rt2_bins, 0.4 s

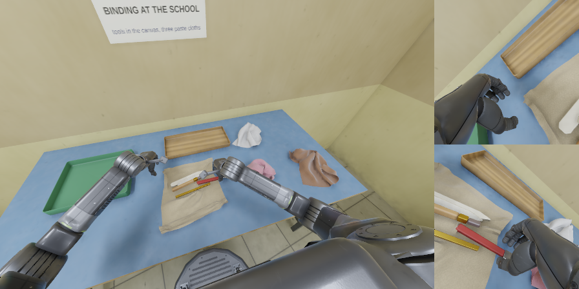R 443 -137 31, -1 3 -100, 100 -2 -1, 30, tips 15 24 125, 21 69 125, 4 69 125, -12 69 122, -28 71 109. L 541 150 71, 5 0 -100, -99 10 -5, 46, tips 15 -16 125, 21 -77 125, 4 -77 126, -13 -77 122, -27 -79 109. Base. Camera 70 -22 663, 66 -19 -73, -27 -96 0

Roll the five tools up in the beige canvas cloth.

0 127 128 119 128 128 128 175 128 128 128 128 128 128 128 128 128 128 128 128 128 128 128 128 128 128 128 128 128 134 128 128 128 128 128 128 128 128 128 128 128 128 128 128 128 128 128 128
